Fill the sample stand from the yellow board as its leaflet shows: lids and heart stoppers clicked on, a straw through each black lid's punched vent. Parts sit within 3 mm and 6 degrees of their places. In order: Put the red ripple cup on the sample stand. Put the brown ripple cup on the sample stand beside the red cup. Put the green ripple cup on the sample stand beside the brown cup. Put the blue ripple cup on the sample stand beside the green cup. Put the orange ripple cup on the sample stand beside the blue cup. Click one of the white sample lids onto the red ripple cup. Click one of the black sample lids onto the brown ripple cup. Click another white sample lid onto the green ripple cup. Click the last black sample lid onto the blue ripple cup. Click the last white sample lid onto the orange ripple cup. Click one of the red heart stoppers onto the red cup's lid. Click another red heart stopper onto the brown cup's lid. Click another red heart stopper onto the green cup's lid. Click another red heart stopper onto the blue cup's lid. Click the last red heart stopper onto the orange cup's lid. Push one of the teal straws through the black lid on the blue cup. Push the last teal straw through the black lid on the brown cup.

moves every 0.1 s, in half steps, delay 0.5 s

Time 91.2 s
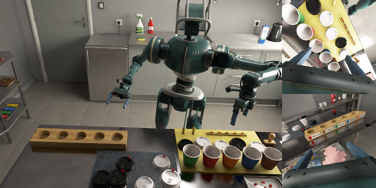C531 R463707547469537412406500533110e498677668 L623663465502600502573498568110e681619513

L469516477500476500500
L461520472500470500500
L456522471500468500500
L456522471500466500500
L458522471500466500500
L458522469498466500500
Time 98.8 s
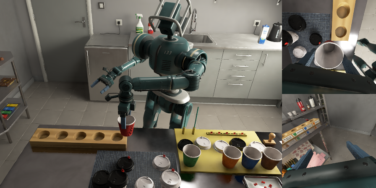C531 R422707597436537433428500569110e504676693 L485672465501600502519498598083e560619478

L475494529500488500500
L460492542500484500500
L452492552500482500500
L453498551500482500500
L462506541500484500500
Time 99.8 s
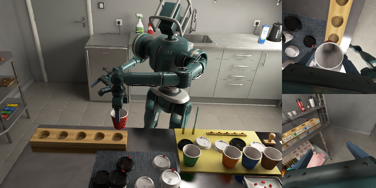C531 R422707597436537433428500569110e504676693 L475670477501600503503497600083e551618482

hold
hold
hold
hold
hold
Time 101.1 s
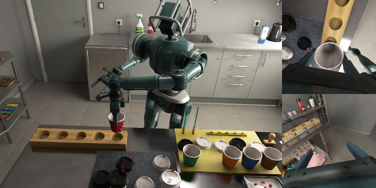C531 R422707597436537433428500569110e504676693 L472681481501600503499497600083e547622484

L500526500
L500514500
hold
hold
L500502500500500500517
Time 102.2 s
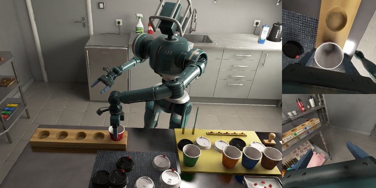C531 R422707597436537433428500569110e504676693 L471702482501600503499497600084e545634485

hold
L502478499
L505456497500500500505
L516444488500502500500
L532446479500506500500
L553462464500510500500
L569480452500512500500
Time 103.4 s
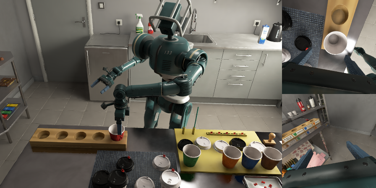C531 R422707597436537433428500569110e504676693 L480690476501600502504498600105e553627480

L578498447499512498500
L567498453500510500500
L555500463500510500500
L538502473
L523502484500504500500
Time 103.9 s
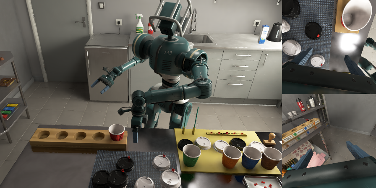C531 R422707597436537433428500569110e504676693 L502689461501600503517497598105e574626474

L510500494
hold
hold
B500500501
B500502508
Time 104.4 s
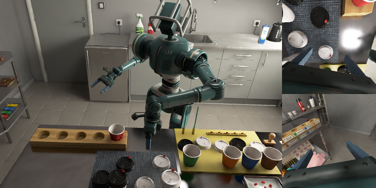C531 R422707597436537433428500569110e504676693 L517689451501600502526498597105e589626473

B501504520
B502506534
B502509547
B502511557
L502500499 B502512565
B503513570
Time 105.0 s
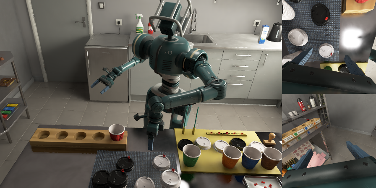C531 R423707594437537432426500568110e504676692 L520689450501600502525498597105e592626473

B503514573
B503513572
B503512569
B502511562
B502510552
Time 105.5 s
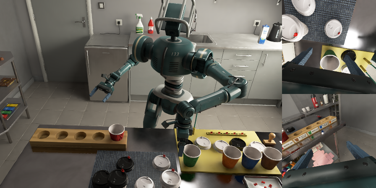C531 R430707563452537420414500551110e490676677 L555689441500600502504498600105e617626478

B502508541
B501505529
B501503515
hold
hold
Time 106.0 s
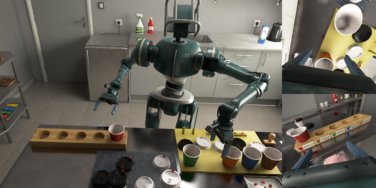C531 R448707526474537411404500528110e476677652 L600689441500600502479498598105e652627493

hold
hold
hold
hold
L504500500
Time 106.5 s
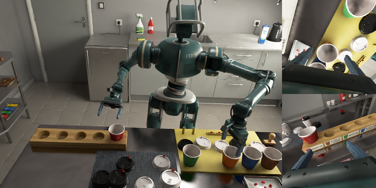C531 R455707517481537409402500520110e473676642 L613689443499600502471498596105e663627501

L520498498500502500500
L542496499500506500500
L568492499500510500500
L586488500500512500500
L594488496500512500500
L596488494500514500500
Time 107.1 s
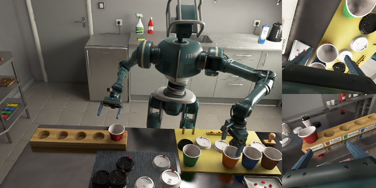C531 R454707517481537409402500520110e473676642 L613689443500600502472498596105e663627501

L596490496500514498500
L596490498500514498500
L596488498500514500500
L594490496502512500500
L582496498502510498500
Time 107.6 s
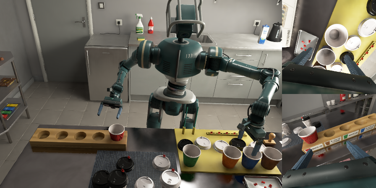C531 R455707517481537409402500520110e473676642 L634686442500600502482498598105e672627508

L566506497500510498500
L546522499
L526536499500504500500e500504502
L510534498e498502498
L500524498
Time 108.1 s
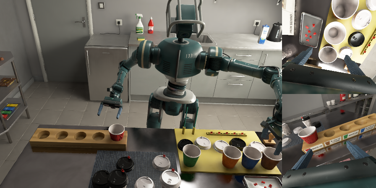C531 R455707517481537409402500520110e473676642 L660683442500600503494497600105e679627516

L498512500
L500504500
hold
hold
hold
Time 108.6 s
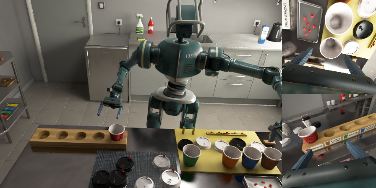C531 R455707517481537409402500520110e473677642 L669690441500600503499497600105e680628517

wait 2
L496518506
L494536512
L496544512
L498540506
L500534502
L500524500
L500512500
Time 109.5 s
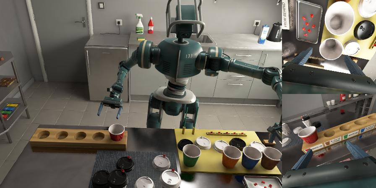C531 R455707517481537409402500520110e473677642 L668693442501600503499497600105e680629517

hold
hold
L500500498500500500476
hold
hold
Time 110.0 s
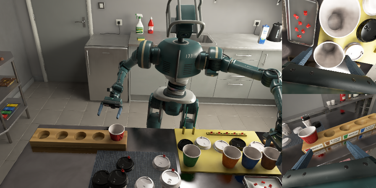C531 R455707517481537409402500520110e473677642 L668703443501600503499497600105e680632517

hold
hold
L500500500
hold
hold
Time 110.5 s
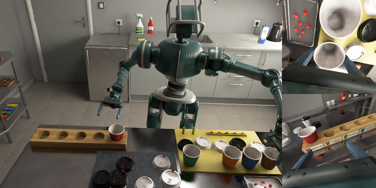C531 R455707517481537409402500520110e473677642 L668703443501600503499497600089e680632517

L500480500
L500458500
L500434500
L500416500
L498408500
L492412500500498500500
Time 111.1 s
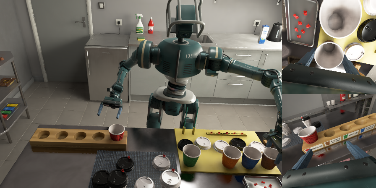C531 R455707517481537409402500520110e473677642 L668703443501600503499497600083e680632517

L476428503500494500500
L458448507500492500500e496480496
L446472509500492500500e494484492
L442488509500490500500
L456498507502492500500
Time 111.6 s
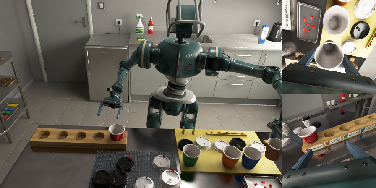C531 R455707517481537409402500520110e473677642 L668684443500600503499497600083e681628519

L472500503502496500500
L488500502500498500500
L496500502
hold
hold
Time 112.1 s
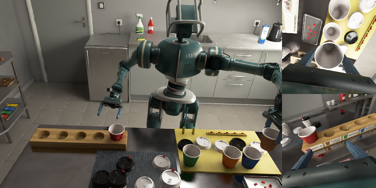C531 R455707517481537409402500520110e473676642 L656672445501600502492498600083e680624518

B500500499
B502497493
B504492482
B507485468
B510480456
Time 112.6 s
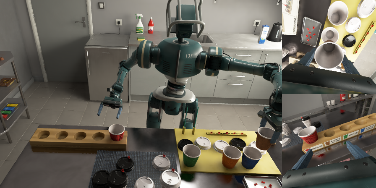C531 R455707517481537409402500520110e473676642 L653672445501600502489498599083e680624517

B513475446
B514471438
B515468431
B516467427
B516466426
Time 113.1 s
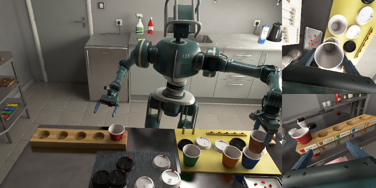C531 R445707524474537411404499527110e473676646 L638672439500600502496498600083e672624511

B516466426
B515468429
B514471435
B513474443
B511478453
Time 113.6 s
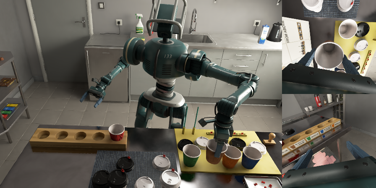C531 R414707553453537420414500551110e471676664 L579672422501600502522497598083e632624484

L502500499 B508483464
B505489476
B503496489
hold
hold
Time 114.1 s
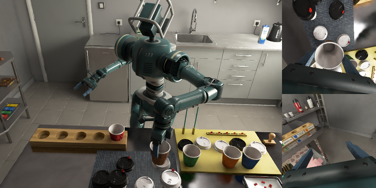C531 R392707589435537434429500570110e475676682 L519672421502600502545497589083e584624467

hold
hold
hold
hold
L484500516500496500500
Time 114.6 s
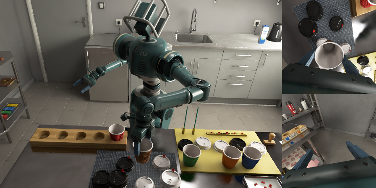C531 R388707598431537438433500574110e477676687 L505672422502600502550498586083e569624464

L465498534500492500500
L448496554500488500500
L435496568500482500500
L427496573500480500500
L424496573500482500500
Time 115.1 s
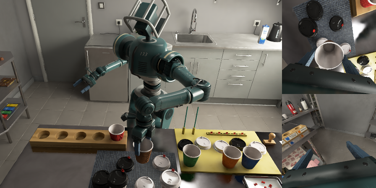C531 R388707598431537438433500574110e477676687 L505672423502600502550498587083e569624464

L424498573500482500500e447486494
L427500573501482502500e443484496
L427496573501482502500
L426494572500480500500
L426494572500480500500
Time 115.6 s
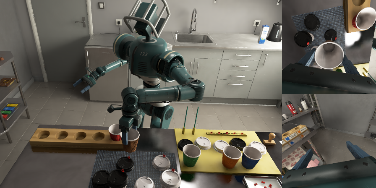C531 R388707598431537438433500574110e477676687 L488671439502600502537498593083e563623463

L426496572501482502500
L427496571501482502500
L427496571500482500500
L434500569500482500500
L442506560501486502500
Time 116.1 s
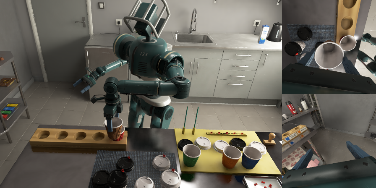C531 R388707598431537438433500574110e477677687 L468670459502600502519498598083e546619462

L458522542501490502500e457498516
L475538523e474508508
L490536510500498500500
L498528501
L500514500
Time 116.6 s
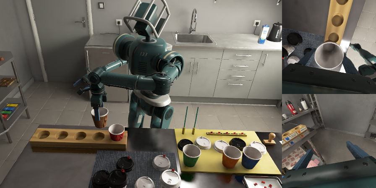C531 R388707598431537438433500574110e477677687 L449670478501600502503498600083e525618466

hold
hold
hold
hold
hold
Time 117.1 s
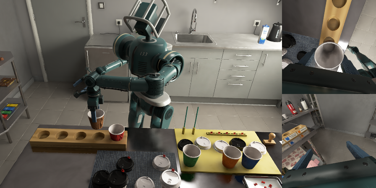C531 R388707598431537438433500574110e477676687 L444678483501600503499497600083e518620468

hold
L502524499
L502552499
L500578500
L499588498
L500576500
L502556499
L500540500
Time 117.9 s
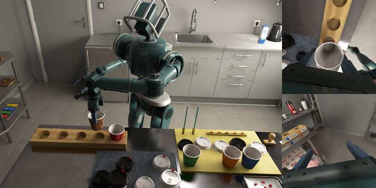C531 R388707598431537438433500574110e477676687 L445681483501600502499498600083e518621468

L500526500
L500512500
L500504500
hold
hold
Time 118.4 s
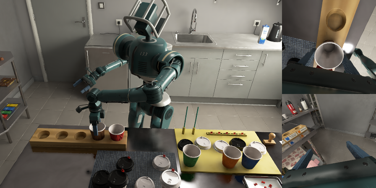C531 R388707598431537438433500574110e477676687 L445700482501600503499497600083e516631468

L500502500500500500518
hold
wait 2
L501500502
hold
hold
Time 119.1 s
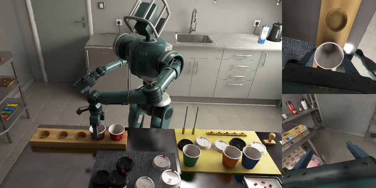C531 R388707598431537438433500574110e477676687 L445702483501600502499498600084e516632468

hold
L502476499
L508450497500500500505
L527438490
L550442484
L574460477
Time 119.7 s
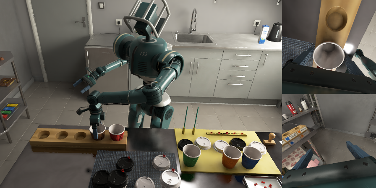C531 R388707598431537438433500574110e477676687 L445703483501600502499498600101e516632468

L594480470e594484478
L602490467e605490482
L603492469e608494490
L605494468
L603496466
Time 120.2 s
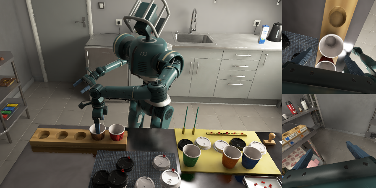C531 R388707598431537438433500574110e477676687 L451691481500600502499498600106e523627465

L603496466
L605496468
L603494466
L603494466
L602496467
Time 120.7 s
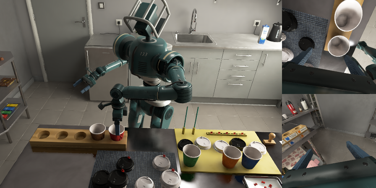C531 R388707598431537438433500574110e477676687 L478687472500600502499498600106e552624461

L602496467
L602494467
L603496466
L603496466
L603494466e558522565
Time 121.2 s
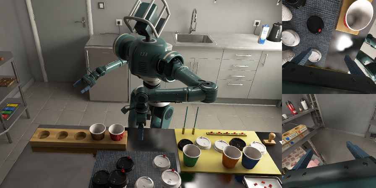C531 R388707598431537438433500574110e477676687 L507686463500600502499498600106e582628469

L603494466e552524564
L602496467e540520557
L596498469
L585502472
L562520481
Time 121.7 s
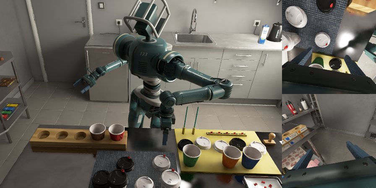C531 R388707598431537438433500574110e477676687 L535684454500600502499498600106e605632486

L536536489
L515538494
L505528497
L500514500
L498504501
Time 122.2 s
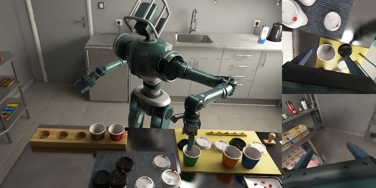C531 R388707598431537438433500574110e477676687 L562684446500600503499497600106e615637501

hold
hold
hold
hold
hold
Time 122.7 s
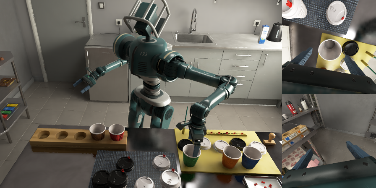C531 R388707598431537438433500574110e477676687 L567691444501600503499497600106e616636503

L502518503e501510504
L502536506
L503542505
L502540503
L500532500
L500522500
L500512500
hold
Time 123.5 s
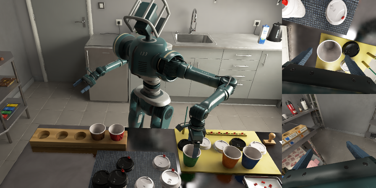C531 R388707598431537438433500574110e477676687 L567695445501600502499498600106e616637504

hold
L500500500500500500475
hold
hold
hold
